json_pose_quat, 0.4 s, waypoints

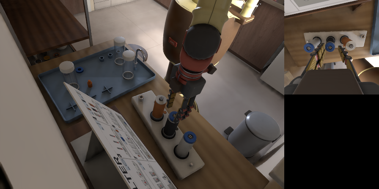R 528 370 196, 0 0 -100, -12 -99 0, 50. Base. Camera 873 583 720, -42 -48 -77, -81 58 8
{"arm": {"position": [0.528, 0.370, 0.196], "rotation": [0.000, 0.998, -0.058, 0.000], "gripper": 0.050}, "base": [0.000, 0.000, 0.000]}

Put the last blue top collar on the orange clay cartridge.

{"arm": {"position": [0.549, 0.288, 0.213], "rotation": [-0.001, 0.998, -0.059, 0.000], "gripper": 0.054}}
